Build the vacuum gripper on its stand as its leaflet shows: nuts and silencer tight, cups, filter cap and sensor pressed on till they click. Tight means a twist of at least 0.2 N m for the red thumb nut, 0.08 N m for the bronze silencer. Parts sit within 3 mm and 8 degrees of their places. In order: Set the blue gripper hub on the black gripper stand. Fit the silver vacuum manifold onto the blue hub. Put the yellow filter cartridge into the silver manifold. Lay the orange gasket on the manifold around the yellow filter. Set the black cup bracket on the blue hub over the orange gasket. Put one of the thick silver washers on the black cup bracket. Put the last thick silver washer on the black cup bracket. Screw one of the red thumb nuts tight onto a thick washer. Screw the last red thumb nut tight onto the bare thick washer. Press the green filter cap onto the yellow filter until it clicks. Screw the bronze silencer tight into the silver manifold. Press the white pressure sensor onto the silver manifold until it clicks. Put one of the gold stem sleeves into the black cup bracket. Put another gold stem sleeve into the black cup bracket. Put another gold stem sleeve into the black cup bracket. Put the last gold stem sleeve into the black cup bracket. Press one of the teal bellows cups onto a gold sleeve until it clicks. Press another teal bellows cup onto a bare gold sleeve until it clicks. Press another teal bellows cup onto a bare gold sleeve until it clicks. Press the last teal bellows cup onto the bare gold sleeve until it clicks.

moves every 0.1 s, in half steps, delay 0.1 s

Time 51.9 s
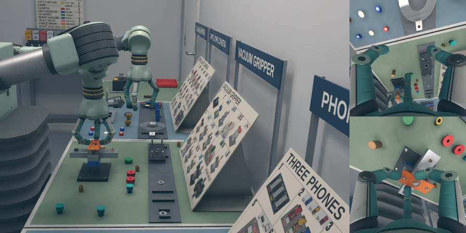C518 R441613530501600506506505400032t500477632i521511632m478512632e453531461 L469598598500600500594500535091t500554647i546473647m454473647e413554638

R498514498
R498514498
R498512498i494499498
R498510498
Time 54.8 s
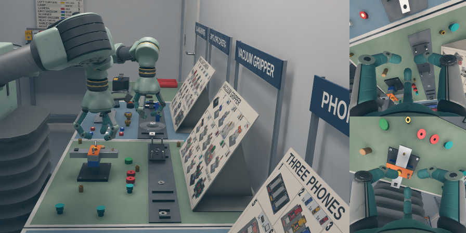C518 R449603513501600505476505403044t500470633i526515633m474515633e450525440 L479609580499600500597500523030t500523632i520488633m480489633e429560624

R562488362496586504500 L548570405500530498500
R562488362496588504500e461502386 L539572422500524498500
R564488362496590502500 L525568448500516498500
R564488362496588502500 L512554471500510498500
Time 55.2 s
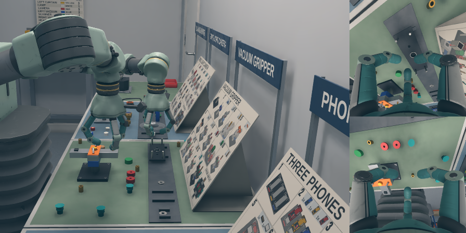C518 R459601492501600503435503424044t500470633i526515633m474515633e444525421 L487620566500600501600500508031t500523632i520488633m480488632e437566613

R564488362496584502500 L503534490
R562488364496576500500
R560488368496568500500 L498504500
R555488377496556500500
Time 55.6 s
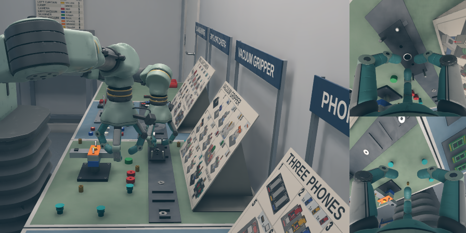C518 R469600470500600502409501459044t500470633i526515633m474515633e436527407 L488626564500600501600500505031t500523632i520488633m480488632e437569612

R546490397498540500500
R534492424498524500500
R519494457
hold
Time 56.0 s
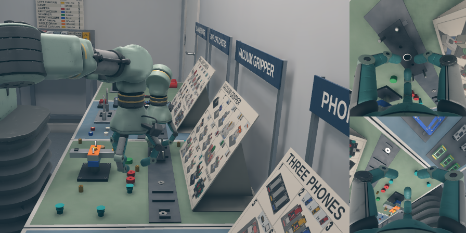C518 R477599455500600501402500480044t500470633i526515633m474515633e432528400 L488626563500600501600500505031t500523632i520488633m480488632e437569612

R502496496
hold
hold
hold
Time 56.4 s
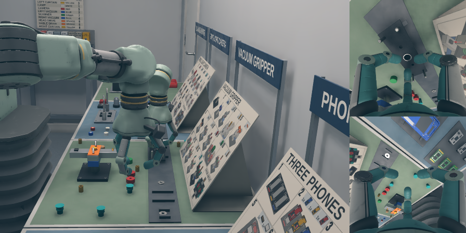C518 R478599453500600500402500481044t500470633i526515633m474515633e432528400 L488626563500600500600500505031t500523632i520488633m480488632e437569612

hold
hold
R496498504 L498496502
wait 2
R498496502 L496498502
hold
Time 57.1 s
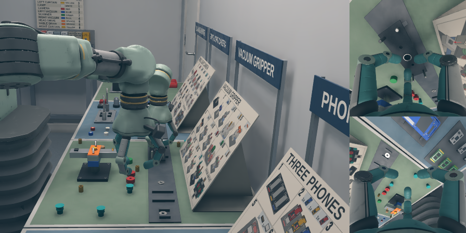C518 R478599454500600500402500481044t500470633i526515633m474515633e432528400 L488626564500600500600500505031t500523632i520488633m480488632e437569612

hold
L498498500
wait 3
L498502500
L496506500
L496512500
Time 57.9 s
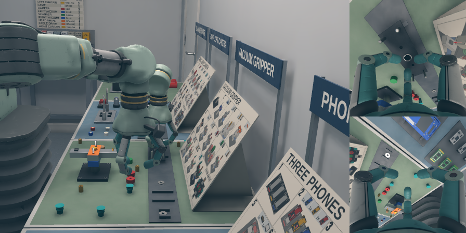C518 R478598454500600500402500481044t500470633i526515633m474515633e432528400 L488626564500600500600500505031t500523632i520488633m480488632e437569612

L496514498
L496514500
L498514500
L498514500
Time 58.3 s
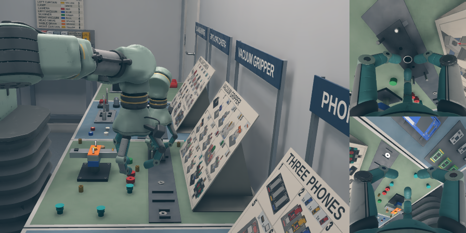C518 R478598454500600500402500481044t500470633i526515633m474515633e432528400 L488629564500600500600500505031t500523632i520488633m480488632e437571612

L498514500
L498512500
L498512500
L498510500e504514492
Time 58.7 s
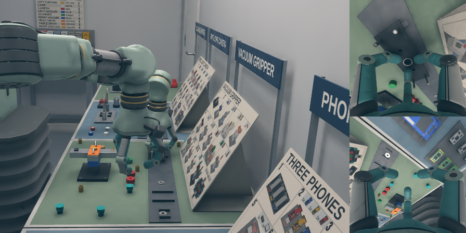C518 R478599454500600500402500481044t500470633i526515633m474515633e432528400 L488631564500600500600500505031t500523632i520488633m480488632e437572612

Le502512494
L498496500
hold
Lm500500501
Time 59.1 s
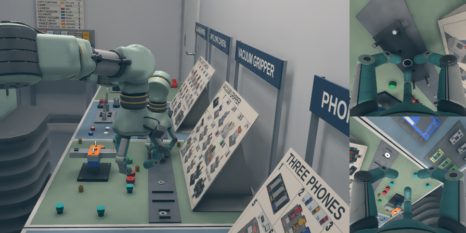C518 R478598454500600500402500481044t500470633i526515633m474515633e432528400 L488631564500600501600500505031t500523632i520488632m480488632e437573612

hold
L496498500
hold
Lt500495500i496503500m504503500
hold
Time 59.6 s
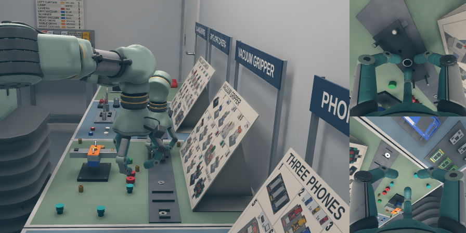C518 R478599454500600500402500481044t500470633i526515633m474515633e432528400 L488631564500600500600500505030t500523632i520488633m480489633e436573612

Li495503500m505503500
Lt500497500i495503500m505502500
Lt500497500i495503500m505502500
Lt500496500i495503500m504502500
